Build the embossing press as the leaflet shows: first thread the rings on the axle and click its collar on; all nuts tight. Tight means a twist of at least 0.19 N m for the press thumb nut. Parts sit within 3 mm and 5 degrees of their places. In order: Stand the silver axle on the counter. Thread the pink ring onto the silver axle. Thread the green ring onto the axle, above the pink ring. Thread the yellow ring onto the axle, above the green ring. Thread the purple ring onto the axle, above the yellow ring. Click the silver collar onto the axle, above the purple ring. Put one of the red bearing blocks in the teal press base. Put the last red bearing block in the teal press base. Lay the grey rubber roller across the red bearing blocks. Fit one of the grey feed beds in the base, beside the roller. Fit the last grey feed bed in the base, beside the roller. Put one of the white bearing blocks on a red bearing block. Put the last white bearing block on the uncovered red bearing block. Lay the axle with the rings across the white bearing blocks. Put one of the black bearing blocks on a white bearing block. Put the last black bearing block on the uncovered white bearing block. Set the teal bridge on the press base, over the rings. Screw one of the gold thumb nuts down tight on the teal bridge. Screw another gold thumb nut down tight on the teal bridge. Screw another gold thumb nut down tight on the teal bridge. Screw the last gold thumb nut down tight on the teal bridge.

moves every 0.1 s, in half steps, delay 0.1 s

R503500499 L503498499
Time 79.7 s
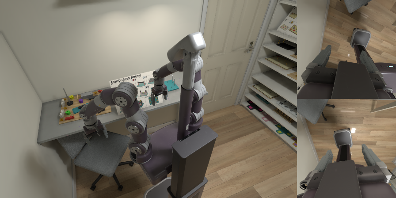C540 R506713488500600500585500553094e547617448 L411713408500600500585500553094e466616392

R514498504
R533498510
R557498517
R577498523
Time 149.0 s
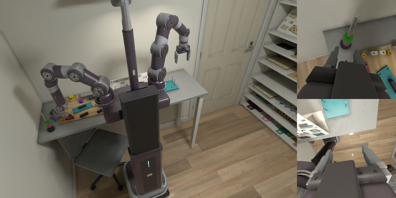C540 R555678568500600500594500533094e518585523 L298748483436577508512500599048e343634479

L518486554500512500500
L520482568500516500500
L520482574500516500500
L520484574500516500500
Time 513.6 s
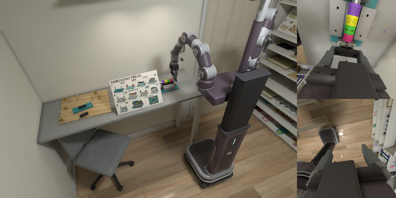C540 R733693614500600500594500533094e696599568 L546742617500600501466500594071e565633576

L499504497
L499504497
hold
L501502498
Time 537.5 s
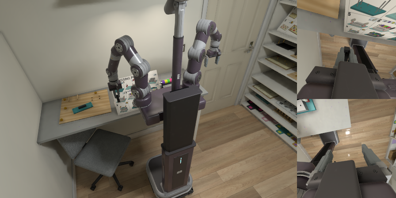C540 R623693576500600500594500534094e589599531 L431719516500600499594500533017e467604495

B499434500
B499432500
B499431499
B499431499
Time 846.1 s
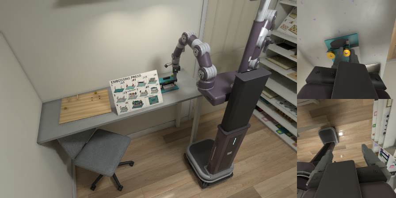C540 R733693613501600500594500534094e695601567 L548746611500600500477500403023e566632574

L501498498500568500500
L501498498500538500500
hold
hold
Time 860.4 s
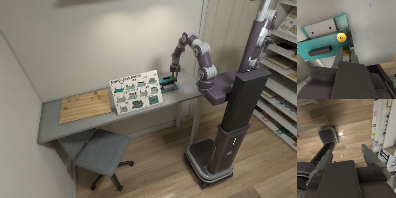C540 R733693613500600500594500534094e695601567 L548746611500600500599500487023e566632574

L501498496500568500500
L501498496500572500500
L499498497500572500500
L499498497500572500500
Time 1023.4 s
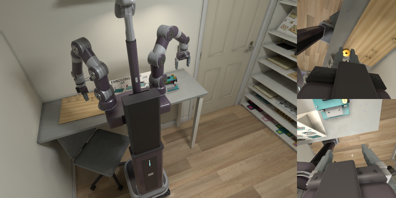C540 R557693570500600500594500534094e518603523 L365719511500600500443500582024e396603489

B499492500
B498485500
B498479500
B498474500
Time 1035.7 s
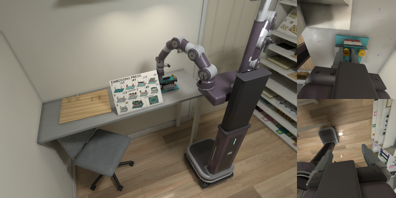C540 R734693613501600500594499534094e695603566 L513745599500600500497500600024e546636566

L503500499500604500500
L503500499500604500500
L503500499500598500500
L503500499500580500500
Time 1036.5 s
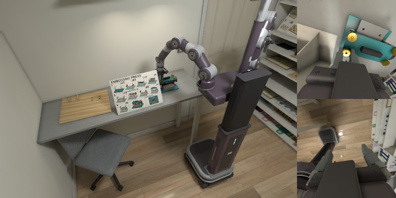C540 R734693613501600500594499534094e695603566 L513745599500600500590500543024e546636566

L501498498500500500500
hold
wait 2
L501498498500500500515
L501498498500500500511
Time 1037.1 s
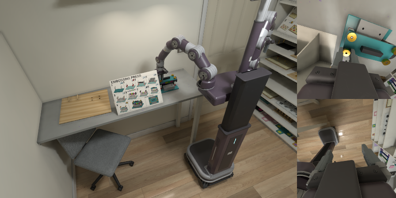C540 R734693613501600500594499534094e695603566 L513745599500600500590500543024e546636566

hold
hold
L501498498500498500500
L501500498500482500500
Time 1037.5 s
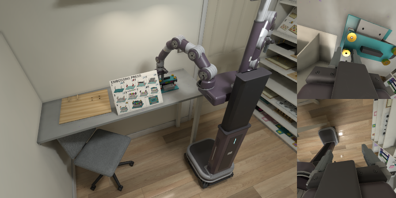C540 R734693613501600500594499534094e695603566 L513745599500600500590500543035e546636566

L503500497502460501500
L503500497502432501500
L501498498500410500500
L501498498500400500500
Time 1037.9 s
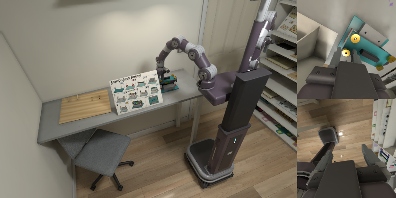C540 R734693613501600500594499534094e695603566 L513745599500600500567500574035e546636566

L501498498500398500500
L501498498500398500500
L501500498500398500500
L501500498500398500500
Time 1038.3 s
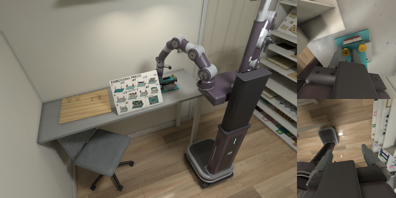C540 R734693613501600500594499534094e695603566 L513745599500600500495500600035e546637566

L501498498502398501500
L501498496502398501500
L501498496500398500500
L501498498500398500500
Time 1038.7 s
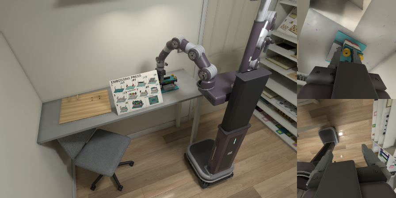C540 R734693613501600500594499534094e695603566 L513745599500600500426500567035e546636566

L500500500500398500500
L501500498500398500500
L501498498502398501500
L501498496502416501500
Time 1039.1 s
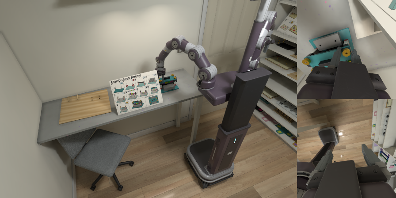C540 R734693614501600500594499534094e695603566 L513746599500600500400500495035e546637566

L501498498500438500500
L501498498500464500500
hold
L501498498
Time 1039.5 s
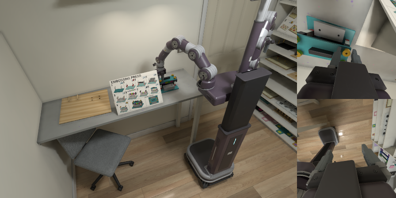C540 R734693613501600500594499534094e695603566 L513746599500600500410500456035e546637566

hold
L501498498500500500497
hold
L501498498500500500497
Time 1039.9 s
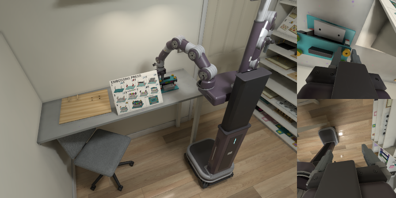C540 R734693613501600500594499534094e695603566 L513746599500600500410500456032e546637566

hold
L501498498500500500497
hold
L501498498500500500497
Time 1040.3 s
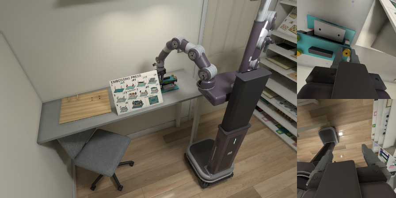C540 R734693613501600500594499534094e695603566 L513746599500600500410500456026e546637566

hold
L503498499500500500497
hold
L503498499500502500497
L503498499500518500497
L501498498500540500500
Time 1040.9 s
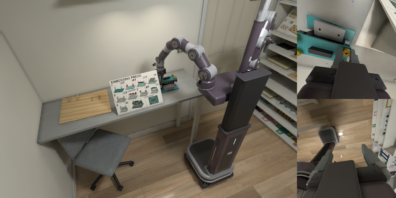C540 R734693613501600500594499534094e695603566 L513746599500600500409500458024e546637566

L501498496500568500497
L501498498502590501500
L501498498500600500500
L501498498500602500500
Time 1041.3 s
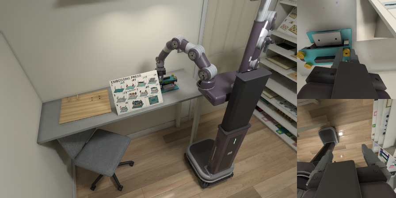C540 R734693613501600500594499534094e695603566 L513746599500600500401500513024e546637566

L501498498500602500500
L501498498500602500500
L501498498500602500500
L501498498500602500500
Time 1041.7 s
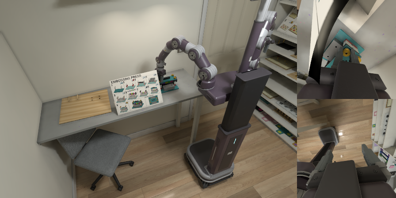C540 R734693613501600500594499534094e695603566 L513746599500600500439500580024e546637566

L501498498500602500500
L501498498500604500500
L501498498500602500500
L501498498500602500500
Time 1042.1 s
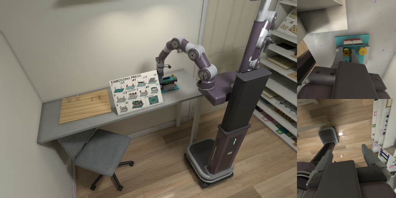C540 R734693613501600500594499534094e695603566 L513746599500600500514500599024e546637566

L501498498500602500500
L501498498500600500500
L501498498500586500500
L501498498500564500500
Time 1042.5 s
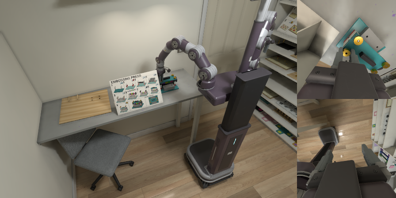C540 R734693613501600500594499534094e695603566 L513746599500600500578500562024e546637565

L501498498500536500500
hold
hold
L501498498500500500511
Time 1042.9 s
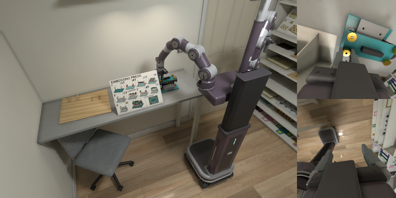C540 R734693613501600500594499534094e695603566 L513746599500600500590500543024e546637566

hold
hold
hold
L501498498500498500500
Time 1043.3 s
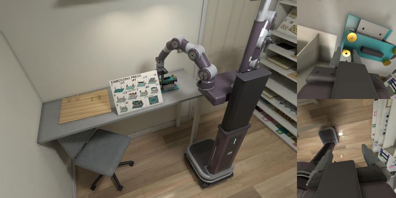C540 R734693613501600500594499534094e695603566 L513746599500600500591500543035e546637566

L501498498500482500500
L501498498500460500500
L503500499500434500500
L503500499500410500500
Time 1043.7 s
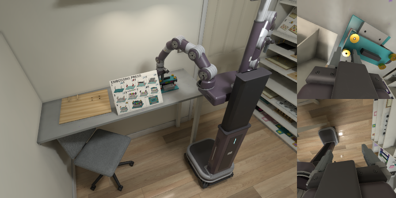C540 R734693613501600500594499534094e695603566 L513746599500600500574500568035e546637566

L501498496502400501500
L501498496502398501500
L501498498500398500500
L501498498500398500500
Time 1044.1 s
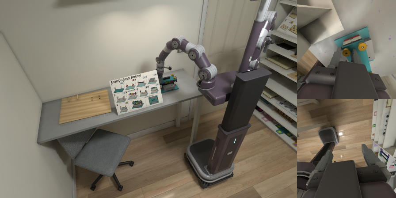C540 R734693613501600500594499534094e695603566 L513746599500600500506500600035e546637566

L501498498500396500500
L501498498500396500500
L501498498500398500500
L501498498502398501500
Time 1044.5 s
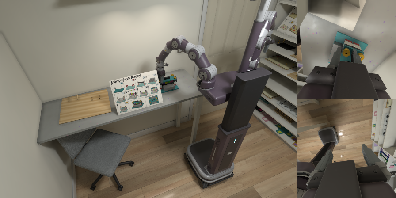C540 R734693614501600500594499534094e695603566 L513746599500600500433500574035e546637566

L501498498502398501500
L501498498500398500500
L501498498500398500500
L501498498500400500500
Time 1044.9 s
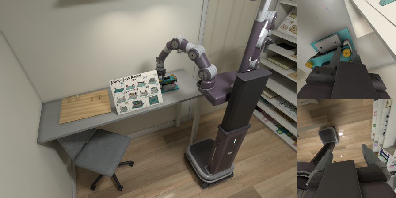C540 R734693613501600500594499534094e695603566 L513746599500600500400500505035e546637566

L501498498500416500500
L501498498500438500500
L501498498500464500500
hold
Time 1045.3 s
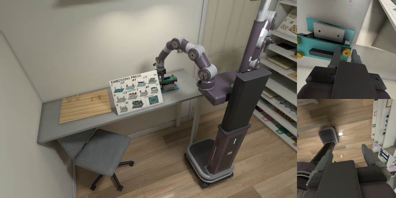C540 R734693613501600500594499534094e695603566 L513746599500600500410500457035e546637566

L501498498502498501500
hold
hold
L501498498500500500497
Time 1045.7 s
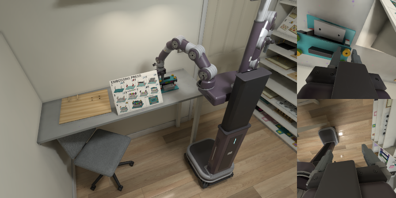C540 R734693613501600500594499534094e695603566 L513746599500600501410500456035e546637565

hold
L501498498500500500497
hold
L501498496500502500497
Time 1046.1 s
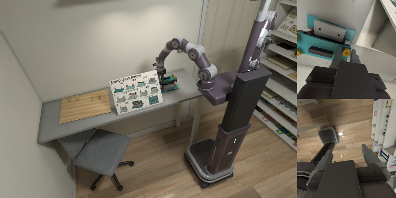C540 R734693613501600500594499534094e695603566 L513746599500600500410500456029e546637565

hold
L501500498500500500497
hold
L501500498500500500497
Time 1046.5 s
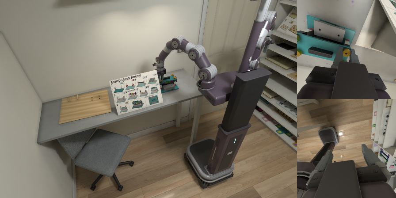C540 R734693613501600500594499534094e695603566 L513746599500600500410500457024e546637565

hold
L501500498500500500497
L501500498500518500497
L501500498500540500497
L501500498500566500500
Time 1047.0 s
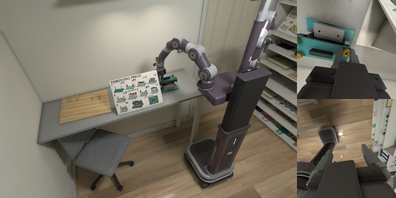C540 R734693613501600500594499534094e695603566 L513746599500600500404500470024e546637565

L501500498500590500497
L501500498500600500500
L503500499500602500500
L503500499500602500500
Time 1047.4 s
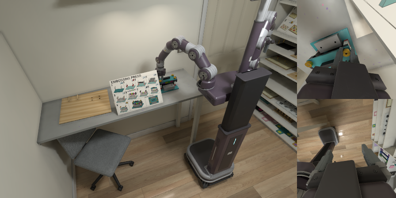C540 R734693613501600500594499534094e695603566 L513746599500600500409500541024e546637565

L503500499500602500500
L503500499500602500500
L503500499500602500500
L503500499500604500500
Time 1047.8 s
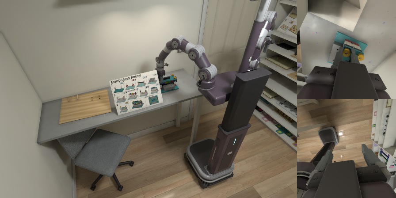C540 R734693613501600500594499534094e695603566 L513746599500600500465500594024e546637565

L503500499500604500500
L503500499500602500500
L503500499500602500500
L503500499500602500500
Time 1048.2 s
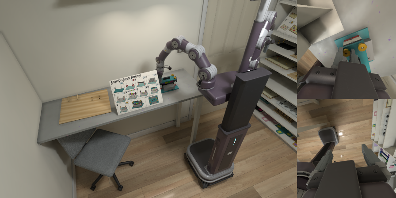C540 R734693613501600500594499534094e695603566 L513746599500600500542500591024e546637565

L503500499500602500500
L503500497500586500500
L503500497500562500500
L503498497500536500500
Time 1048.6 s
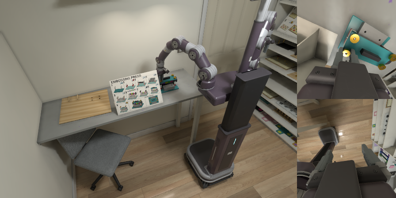C540 R734693613501600500594499534094e695603566 L513746599500600500588500548024e546637565

hold
hold
L503498499500498500511
hold
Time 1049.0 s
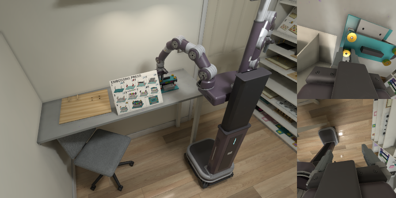C540 R734693613501600500594499534094e695603566 L513746599500600500591500543035e546637565

L501498498500498500500
L501498498500482500500
L499500497500460500500
L501500498500434500500
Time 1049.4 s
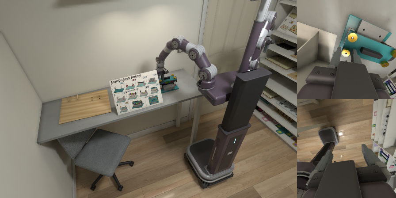C540 R734693613501600500594499534094e695603566 L513746599500600500583500556035e546637565

L501498498500410500500
L501498498500400500500
L501498496500398500500
L501498498500398500500
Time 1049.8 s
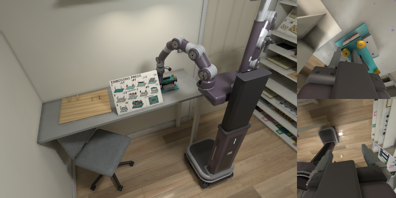C540 R734693613501600500594499534094e695603566 L513746599500600500525500597035e546637566

L501498498502398501500
L501498498502396501500
L501498498501398498500
L501498498501398498500
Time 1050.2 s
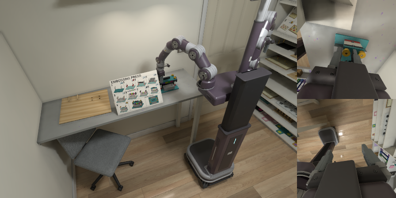C540 R734693613501600500594499534094e695603566 L513746599500600500449500586035e546637565

L501500498500398500500
L501498498500398500500
L503498499500398500500
L501498498499396502500
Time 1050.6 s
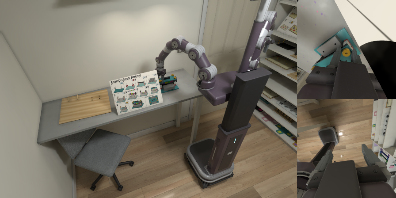C540 R734693613501600500594499534094e695603566 L513746599501600500403501524035e546638565

L501498498499398502500
L501498498502416501500
L501498498502438501500
L501498498500464500500
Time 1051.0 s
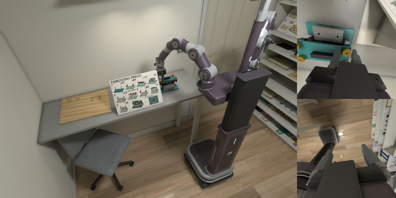C540 R734693613501600500594499534094e695603566 L513746599500600500408500461035e546637565

hold
hold
hold
L501498496500500500497
hold
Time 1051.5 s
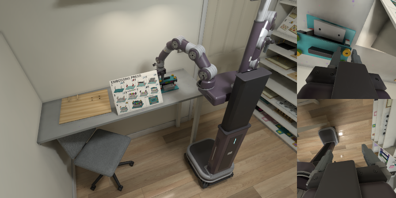C540 R734693613501600500594499534094e695603566 L513746599500600500410500456035e546637565

hold
L501498498500500500497
hold
L501498498500500500497
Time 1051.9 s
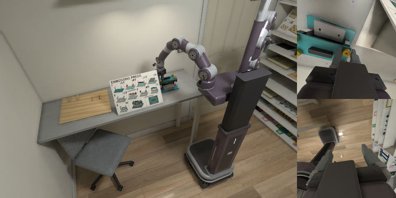C540 R734693613501600500594499534094e695603566 L513746599500600500410500456029e546637565

hold
L501498498500500500497
hold
L503498499500500500497
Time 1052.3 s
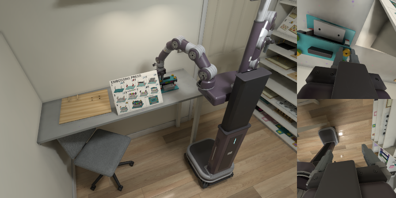C540 R734693613501600500594499534094e695603566 L513746599500600500410500456024e546637565

hold
L503498499502500501497
L503498499502508501497
Re500502500 L503498499500528500497e496496505
L503498499500554500500
L503498499500580500497
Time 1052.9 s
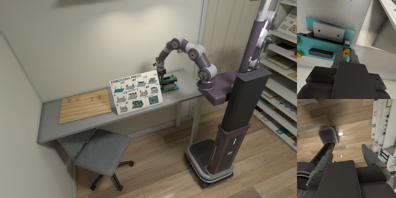C540 R734693613501600500594500534094e695603566 L513746599500600500405500470024e546637566

L503498499500596500500
L503498499500602500500
L503498499500602500500
L503498499500602500500
